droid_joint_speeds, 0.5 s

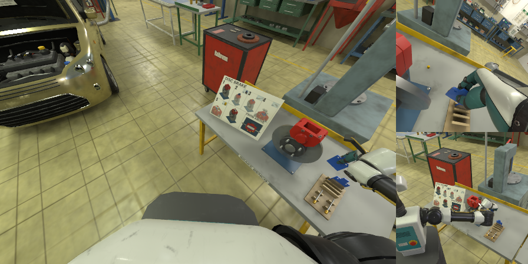R joints -30 76 87 31 -41 91, 362 -673 928, 12 3 -99, 50 -87 4, 0, tips 15 37 125, 23 52 124, 5 51 123, -10 43 56, -22 42 51. Torso joints 430. Base. Camera 65 -3 1524, 59 4 -81, 5 -100 -1

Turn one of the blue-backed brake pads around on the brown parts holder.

[-0.35, -0.21, -0.37, -0.28, 0.84, -0.15, 1.00, -0.002, -0.001, 0.000, 0.000, 0.000, 0.000, 0.000, 0.000, 0.000, 0.000, 0.000, 0.000, 0.000, 0.000, 0.000, 0.000, 0.000, 0.000, 0.000]
